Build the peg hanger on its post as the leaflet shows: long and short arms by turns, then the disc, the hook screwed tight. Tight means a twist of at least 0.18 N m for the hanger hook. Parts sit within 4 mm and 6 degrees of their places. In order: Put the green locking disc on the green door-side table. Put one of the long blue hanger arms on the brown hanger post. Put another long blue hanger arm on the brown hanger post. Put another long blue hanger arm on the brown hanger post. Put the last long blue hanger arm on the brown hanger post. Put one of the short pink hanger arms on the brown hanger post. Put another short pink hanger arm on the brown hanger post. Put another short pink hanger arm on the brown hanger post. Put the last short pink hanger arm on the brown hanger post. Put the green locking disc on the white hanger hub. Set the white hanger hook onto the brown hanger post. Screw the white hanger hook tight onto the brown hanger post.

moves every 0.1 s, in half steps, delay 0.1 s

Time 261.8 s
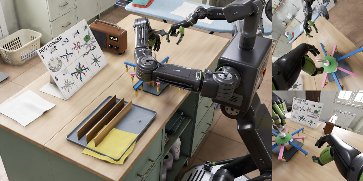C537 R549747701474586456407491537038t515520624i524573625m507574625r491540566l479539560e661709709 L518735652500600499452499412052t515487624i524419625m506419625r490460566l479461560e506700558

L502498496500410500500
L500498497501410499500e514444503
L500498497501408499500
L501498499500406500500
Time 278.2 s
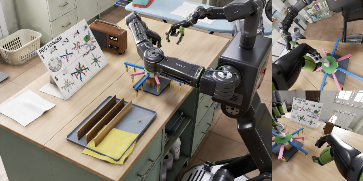C537 R549747702474586456407491537038t515520624i524573625m507574625r491540566l479539560e661708709 L518736653500600499405500470008t515466625i524443627m507443626r490458556l478458551e514703580

Lt500517500i499483499m499476499r500503504l500501504
Li500489499m500488500r500501506l500501503
Lm500497501l500500502
Li501498500
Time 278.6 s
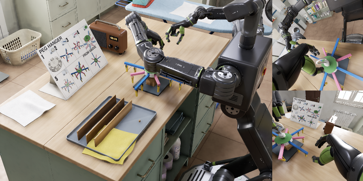C537 R549747702474586456407491537038t515520624i524573625m507574625r491540566l479539560e661708709 L518736652500600499405500470052t515486624i523421625m506418625r490460563l478460556e514703580

Lm500501501r500500502l500500502
Lm500501500
L502496496500492500500l500500502
L503496497500480500500
L502498496500460500500
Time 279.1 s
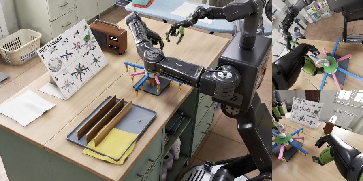C537 R549747702474586456407491537038t515520624i524573625m507574625r491540566l479539560e661708709 L518736653500600499405500469052t515487624i524420625m506419625r490460565l478460558e514703579

L500498497500442500500l501501501
L500498497501424501500e469504430
L502498496501412501500
L503496494501406499500
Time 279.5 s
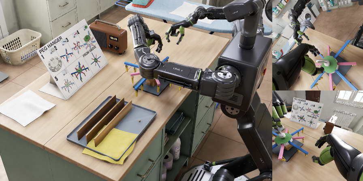C537 R549747701474586456407491537038t515520624i524573625m507574625r491540566l479539560e661708709 L517736653500600499427499432052t515487624i524420625m506420625r490460566l479461560e508705567

L502494496501406499500e486464442
L502498496503408500500
L503498497503408500500
L503500497501408499500
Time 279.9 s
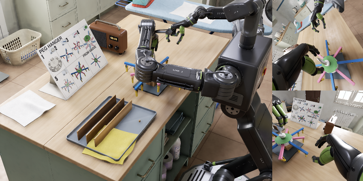C537 R549746701474586457407491537038t515520624i524573625m507574625r491540566l479539560e661708709 L518735652500600500487500401052t515487624i524420625m506420625r490460566l479461560e505698554

L500494497500408500500
L502496496500408500500
L503496497500406500500e525458553
L501498499500404500500
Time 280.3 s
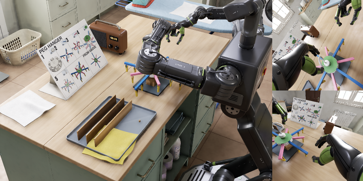C537 R549747702474586456407491537038t515520624i524573625m507574625r491540566l479539560e661708709 L518735652500600500553500415052t515487624i524420625m506420625r490460566l479461560e507689557

L499498499500404500500
L500498497500404500500e542480579
L500498497499404501500
L503498497499410501500e549492578
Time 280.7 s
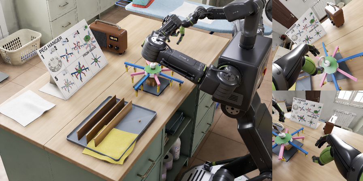C537 R549747702474586456407491537038t515520624i524573625m507574625r491540566l479539560e661708709 L518735652500600501595500470052t515487624i524420625m506420625r490460566l479461560e514683572

L503500494499420499500t500499500i500501500m500501500e545496565
L502498496500438500500t500488500i500512500m500512500
L500498497500460500500
L502498496500480500500t500496500i500504500m500504500
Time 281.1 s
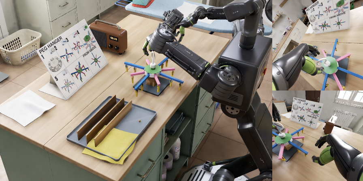C537 R550747702474586456407491537038t515520624i524573625m507574625r491540566l479539560e661708709 L518735652499600501596501528047t515484625i524423626m506423625r490460566l479461560e523682585

L502498496t500495499i500503499m500502499l500500499
Lt500497500i500503500m500503500l500499500
L500498497499500499500t500494499i499505499m500504499l500500499
Lt500497500i500504500m500504500l500500501
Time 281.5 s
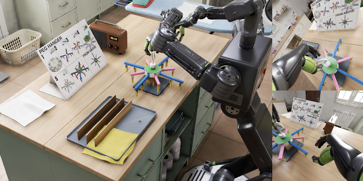C537 R549747701474586457407491537038t515520624i524573625m507574625r491540566l479539560e661708709 L518735652499600500593501537030t515475624i524431625m506430625r490460566l479461559e524683587

L503498497500500500500t500496500i500504500m500504500
hold
Lt500497500i500504500m500504500
Lt500497500i500504500m500504500
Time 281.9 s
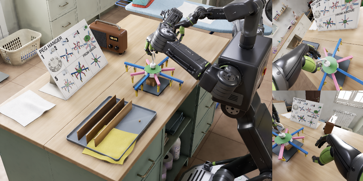C537 R549747702474586456407491537038t515520624i524573625m507574625r491540566l479539560e661708709 L518735652499600500593501537020t515471624i524436625m506435625r490460566l479461560e524683587

Lt500497500i500504500m500504500
Lt500496500i500504500m500504500
Lt500496500i500504500m500504500
Lt500496500i500504500m500504500
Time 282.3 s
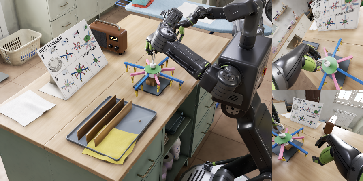C537 R549747702474586456407491537038t515520624i524573625m507574625r491540566l479539560e661708709 L518735652499600500593501537012t515467624i524441625m506440625r490460566l479461560e524683587

Lt500496500i500505500m500504500
Lt500496500i500505500m500504500
Lt499500500i500502500m500501500
Lt500493498i499503499m500502499l500500499
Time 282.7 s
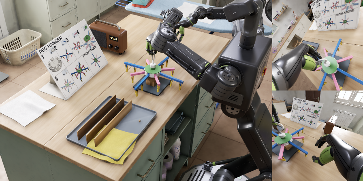C537 R549747701474586457407491537038t515520624i524573625m507574625r491540566l479539560e661708709 L518735652499600500593501537005t515464625i524445626m506444626r490460566l479461560e524683587

Lt501486495i498505497m499505497r500500497l501500497
Lt502482493i498507496m499507496
Lt502484494r500500497
Lt502484494i498509497m500508496r500500497l501500497
L499496496500504500500
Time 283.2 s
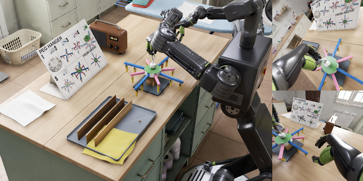C537 R549747702474586456407491537038t515520624i524573625m507574625r491540566l479539560e661708709 L518735652499600500593501537002t515462624i524445625m506444625r490460563l479461557e524683587

L500496497500508500500r500500497
L502498496500518500500r500499497l500500498
L500498497500532500500
L500498497500546500500m499507497r500499498l500500498
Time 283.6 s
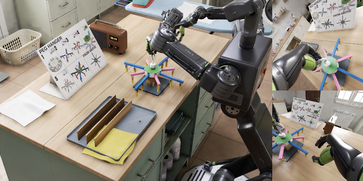C537 R549747702474586456407491537038t515520624i524573625m507574625r491540566l479539560e661708709 L518735652499600500595501533002t515462624i523445625m506445625r490461560l479461555e523683585

L502498496501558499500e474490458
L502498496501566499500
L502498496500568500500r500499499l500499499
L502498496500566500500
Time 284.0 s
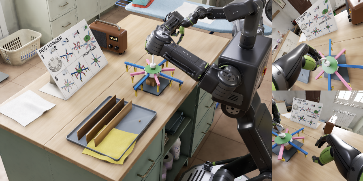C537 R549747701474586456407491537038t515520624i524573625m507574625r491540566l479539560e661708709 L518735652500600500599500489002t516462624i523445626m506445625r490460558l479461553e518681576

L500498497501566499500e472508447
L500498497501568499500t500484494r499499499l500499499
L500498494500568500500
L500498494500568500500
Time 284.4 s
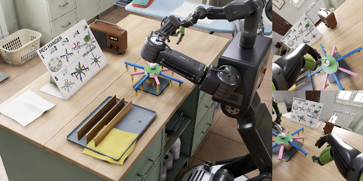C537 R549747702474586456407491537038t515520624i524573625m507574625r491540566l479539560e661708709 L518735652500600500581500442002t516462624i523445626m506446624r490459557l478460552e512683565

L500498497501568499500
L500498497501566499500
L499498496500566500500e488526476
L500498497499568499500
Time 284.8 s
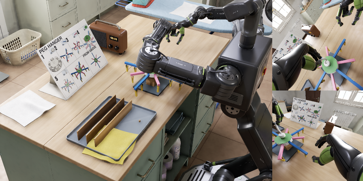C537 R549747702474586456407491537038t515520624i524573625m507574625r491540566l479539560e661708709 L518735652499600500543501410002t516462624i523445626m506445625r490458556l478459551e507689556

L500498497500568497500
L499500496500566497500
L499500496500568500500
L500500497500568500500
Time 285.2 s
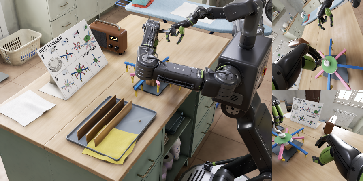C537 R549747702474586457407491537038t515520624i524573625m507574625r491540566l479539560e661708709 L518735652500600500494500400002t516462624i523445626m506445625r490458556l478459551e505696554

L500500500500568500500
L500500497500568500500
L500500497500568500500e516512551
L500498497500568500500
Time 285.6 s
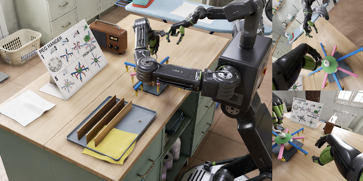C537 R549747702474586457407491537038t515520624i524573625m507574625r491540566l479539560e661708709 L518735652500600500446500416002t516462624i523445626m506445625r490458556l478459551e506703561

L499500496499568501500
L500500494499562501500
L502500496500550500500t499484494i498510496m500505498r500499499l500499500
L500500497500534500500
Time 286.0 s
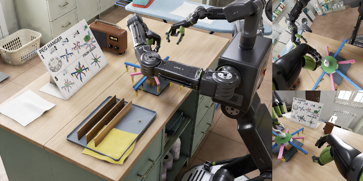C537 R550747702474586457407491537038t515520624i524573625m507574625r491540566l479539560e661709709 L518735652500600500412500452002t516462624i523445626m506445625r490458556l478459551e511704573

L499500496500522500500
L500500494499512501500
hold
L500500497
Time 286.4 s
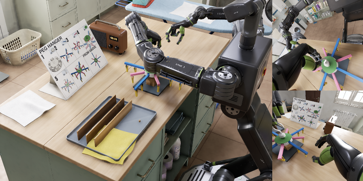C537 R550747702474586457407491537038t515520624i524573625m507574625r491540566l479539560e661708709 L518735652501600499405500469002t515462624i523445626m506445625r490457556l478458551e514703579

hold
Lt500485494
Lt500493498i500505499m500503499
Lt500501500i500499500m500499500
Lt500502500i500498500m500498500
Lt500504500i500496500m500496500
Lt500512500i501487500m500488500r500501502l501501502
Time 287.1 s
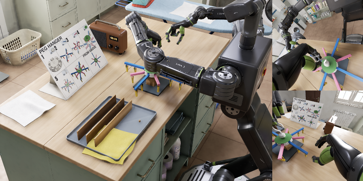C537 R549747702474586456407491537038t515520624i524573625m507574625r491540566l479539560e661709709 L518735652500600499405500470005t515463624i524444626m506444625r490457556l478458551e514703580

Lt500523500i500474499m500479499r500501503l500501503
Lt500519500i499479499m500478500r500502507l501502506
Li499488499m500487500r500500505l500501503
Li500499500r500501503
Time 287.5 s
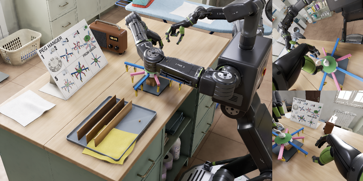C537 R549747702474586456407491537038t515520624i524573625m507574625r491540566l479539560e661709709 L517736652500600499405500469045t515483624i524421625m506424625r490459559l478459554e514703580

Lr500500502l500500502
Lr500500502
Lr500500502
L500498497501494499500r500500502l501500501
L500498497501484499500l501500501
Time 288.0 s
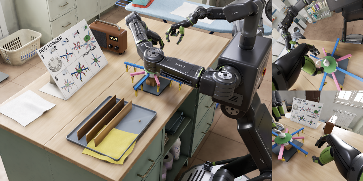C537 R549747702474586457407491537038t515520624i524573625m507574625r491540566l479539560e661708709 L517736652500600499405500469052t515487624i524420625m506419625r490459564l478460558e514703580

L502496496501466501500e480500464
L503496497501446501500r500501501l500501501
L502496496500428500500
L502498496500414500500e471490426
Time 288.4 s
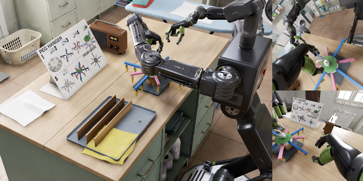C537 R549747702474586456407491537038t515520624i524573625m507574625r491540566l479539560e661709709 L517735653500600500415500447052t515487624i524420625m506419625r490459566l479460559e510704572

L502498496501408501500
L502496496503406500500
L502498496501408499500e496458457
L501496499501412499500
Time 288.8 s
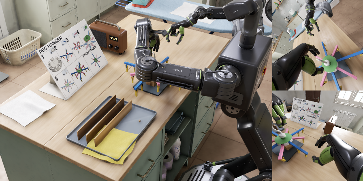C537 R549747701474586456407491537038t515520624i524573625m507574625r491540566l479539560e661707709 L517735652499600499459499409052t515486624i524420625m506419625r490460566l479461559e505700556

L503498497501412499500
L501498499501410501500
L501498499500410500500
L501496499501408499500e524456549
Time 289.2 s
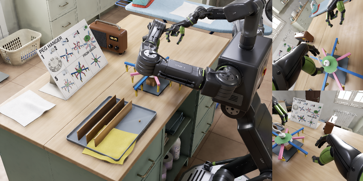C537 R550747702474586457407491537038t515520624i524573625m507574625r491540566l479539560e661708709 L518736652500600500532500405052t515486624i524420625m506419625r490460566l479461559e507689554

L499498499500404500500
L500498497500404500500
L503498497500406500500e543478578
L503498497499404501500
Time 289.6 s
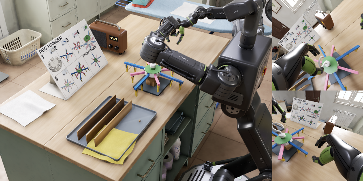C537 R549747702474586456407491537038t515520624i524573625m507574625r491540566l479539560e661708709 L518735652500600501586500448052t515486624i524420625m506419625r490460566l479461559e513681566

L502498496499408501500
L502498496500418500500
L502498496500434500500t500490500i500510500m500509500e527526555
L502498496499456499500t500488500i500512500m500512500
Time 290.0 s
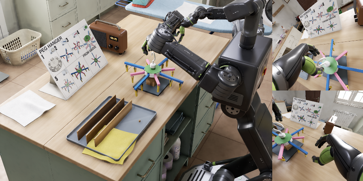C537 R550747702474586457407491537038t515520624i524573625m507574625r491540566l479539560e661708709 L518735652499600501600501506052t515486624i524420625m506419625r490460566l479461559e521680581

L502500496499474499500t500489500i500511500m500512500
L502498496500488500500t500497500i500501500m500501500
Li500502500m500502500
Lt500499500i500503500
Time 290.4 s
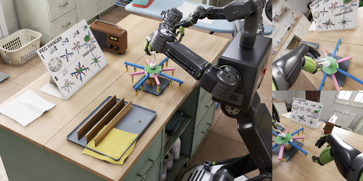C537 R549747702474586457407491537038t515520624i524573625m507574625r491540566l479539560e661708709 L518735652499600500594500535029t515475624i524432626m506431625r490460566l479461559e524683586

Lt501493499i500506499m500505499r500499498l500499498
Lt500496500i500506500m500505500r500499500l501500500
Lt500496500i500505500l500500501
Lt499498501i500504501m500504501r500500501
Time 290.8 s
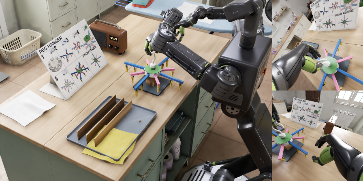C537 R549747701474586457407491537038t515520624i524573625m507574625r491540566l479539560e661708709 L518735652499600500593501535023t516472624i524435625m506433625r490460565l478461558e524683586

Lt500497500i500505500m500504500
Lt500496500i500506500m500505500
Lt500495500i500507500m500505500
Li500506500m500505500
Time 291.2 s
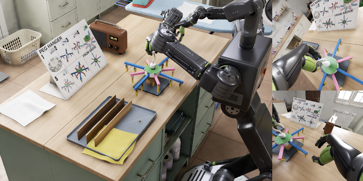C537 R549747702474586456407491537038t515520624i524573625m507574625r491540566l479539560e661708709 L518735652499600500594500535013t515469624i524442626m506439625r490459566l478461560e524683586

Lt500495500i500506499m500505500
Lt500495500i500502499m500505500
Lt500499500m500505500
Lt500495498i499505498m500501499
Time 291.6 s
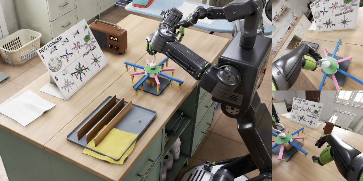C537 R549747701474586456407491537038t515520624i524573625m507574625r491540566l479539560e661708709 L518735652499600500594501535004t515465625i525446626m506445626r490459566l478461560e524683586

Lt501489496i498508497m500504497r500500498l501500498
Lt502482494i497510497m499506496r500500497
Lt502481493i497510496m499507496l501500497
L502498496500502500500i497511496r500500497l501500497
L502498496500508500500t502483494r500500497
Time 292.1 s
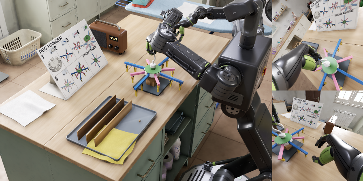C537 R549747702474586456407491537038t515520624i524573625m507574625r491540566l479539560e661708709 L518735652499600500594501535002t515463624i524447626m506446625r490459563l479461557e524683586

L501498499500516500500l500500498
L501498499500528500500r500500497l500500498
L502498496500540500500
L502498496500554500500r500499497l500499498
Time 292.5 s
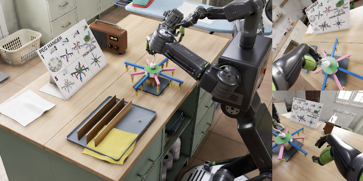C537 R549747702474586456407491537038t515520624i524573625m507574625r491540566l479539560e661708709 L518735653499600500598501520002t515463624i524447626m506446625r490460560l479461554e522683584

L500498497500564500500
L500498497500568500500
L502498496501568499500r500499498l500499498e472502447
L500498497501566499500
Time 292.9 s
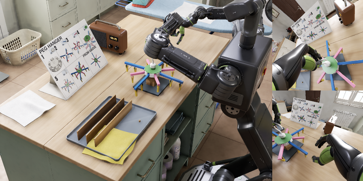C537 R549747701474586456407491537038t515520624i524573625m507574625r491540566l479539560e661708709 L518735653499600500596501472002t515463624i524447626m506446625r490459558l479460553e516683574

L500496497500566500500
L500496497500566500500r499499499l500499499
L502498496500568500500
L500498494501568499500e480522456
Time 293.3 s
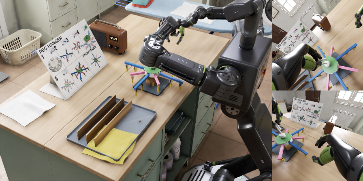C537 R549747702474586456407491537038t515520624i524573625m507574625r491540566l479539560e661708709 L518735653499600500575501434002t516464624i524447626m506447624r490458556l478459551e510685563

L500498494500566497500
L502498496499566499500
L500500497500568500500
L499500496501568499500t500483493i497512495m500505498
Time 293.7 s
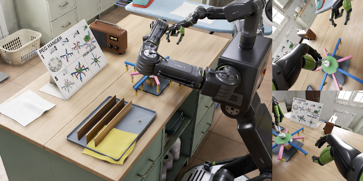C537 R549747702474586457407491537038t515520624i524573625m507574625r491540566l479539560e661708709 L518735652500600500534500406002t516463624i524446626m506447624r490457556l478458550e507691555

L499498496500566497500
L499500496499566499500
L499500496500568500500
L499500496500568500500e505526534
